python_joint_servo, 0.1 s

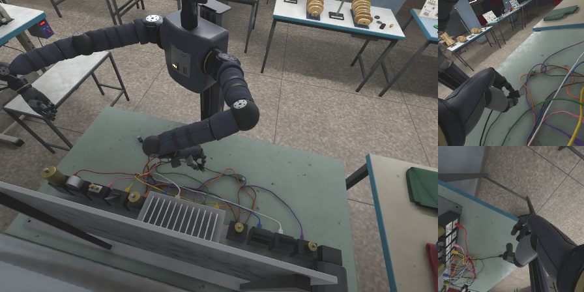R joints 87 29 -81 29 -65 99 -102, 657 -242 154, -24 91 -34, 9 -33 -94, 10, tips 18 29 107, 18 65 108, 6 43 74, -10 41 66, -22 40 59. L joints 110 50 -126 100 -68 115 41, 394 379 123, -7 34 -94, 98 -14 -13, 4, tips 15 -33 125, 16 -60 125, 7 -45 63, -10 -43 56, -22 -41 51. Torso joints 652. Base. Camera 684 677 862, -46 -34 -82, -65 76 5
right.servo_j([1.511, 0.501, -1.416, 0.498, -1.143, 1.723, -1.787])
right.gripper.move(0.010)
right.move_thumb(0.018, 0.029, 0.107)
right.move_index(0.018, 0.065, 0.108)
right.move_middle(0.006, 0.043, 0.074)
right.move_ring(-0.010, 0.041, 0.066)
right.move_little(-0.022, 0.040, 0.059)
left.servo_j([1.922, 0.874, -2.197, 1.737, -1.191, 2.009, 0.713])
left.gripper.move(0.004)
left.move_thumb(0.015, -0.033, 0.125)
left.move_index(0.016, -0.060, 0.125)
left.move_middle(0.007, -0.045, 0.063)
left.move_ring(-0.010, -0.043, 0.056)
left.move_little(-0.022, -0.041, 0.051)
torso.move(0.652)
base.move(0.000, 0.000, 0.000)

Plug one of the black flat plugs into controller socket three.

right.servo_j([1.509, 0.502, -1.416, 0.498, -1.143, 1.722, -1.787])
right.move_thumb(0.017, 0.028, 0.106)
right.move_index(0.018, 0.066, 0.108)
right.move_middle(0.006, 0.044, 0.074)
left.servo_j([1.952, 0.845, -2.237, 1.753, -1.251, 2.010, 0.613])
left.gripper.move(0.000)
left.move_thumb(0.018, -0.047, 0.121)
left.move_index(0.018, -0.049, 0.122)
